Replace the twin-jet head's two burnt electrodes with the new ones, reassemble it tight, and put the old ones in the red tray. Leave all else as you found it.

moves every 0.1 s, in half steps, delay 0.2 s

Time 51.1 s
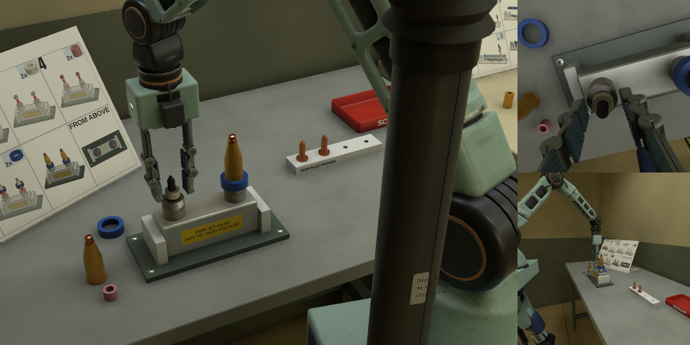C534 R462660482500600500591500542039e515543431

hold
hold
hold
hold
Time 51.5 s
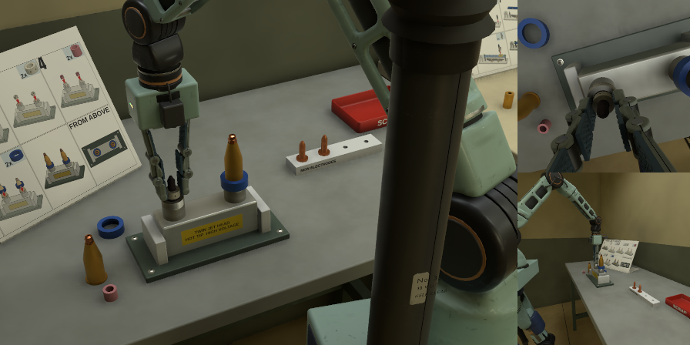C534 R462660482500600500591500542023e515543431

hold
R500486500
R500468500
R500450500
R494444500
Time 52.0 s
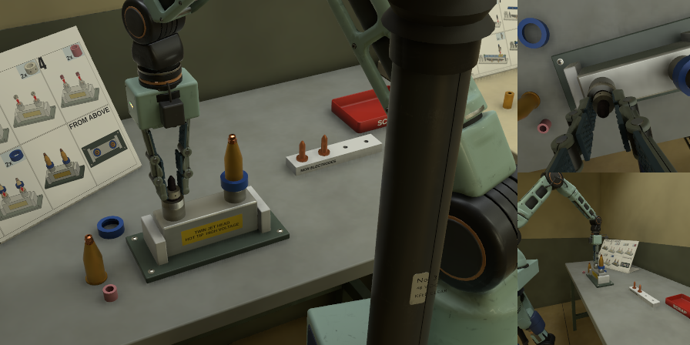C534 R462658482500600500591500542023e516542430

R474450497
R448466492
R424486489
R408504488
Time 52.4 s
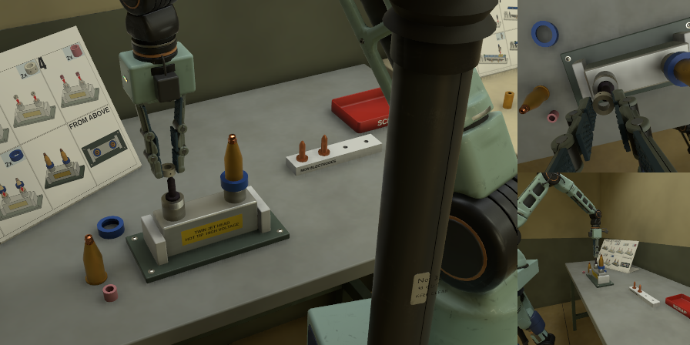C534 R458647481500600500591500542023e516541428

R406526488
R412546486
R426566489
R440578492
